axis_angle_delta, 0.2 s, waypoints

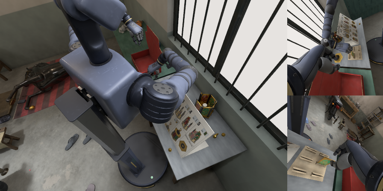R 422 136 961, -7 4 -100, -81 58 8, 10, tips 15 29 125, 15 65 125, 6 44 74, -10 40 66, -21 39 60. L 470 297 1187, 0 -7 -100, -1 100 -7, 7, tips 16 -31 125, 16 -62 126, 7 -44 74, -10 -40 66, -21 -39 60. Base. Camera -105 -387 1733, 37 48 -79, 67 -73 -14

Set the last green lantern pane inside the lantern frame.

right position: 0.0 0.0 -0.4; rotation: 0.41 -0.90 -0.16 0.4; gripper: 1.0; thumb: -0.1 0.0 0.0; index: 0.0 0.0 0.0; middle: 0.0 0.0 0.0; ring: 0.0 0.0 0.0; little: 0.0 0.0 0.0
left position: 0.0 -0.1 0.0; gripper: 0.6; thumb: 0.0 0.1 0.0; index: 0.1 -0.1 0.0; middle: 0.0 0.0 -0.1; ring: 0.0 0.0 0.0; little: 0.1 0.0 -0.1
base: 0.0 0.0 0.0
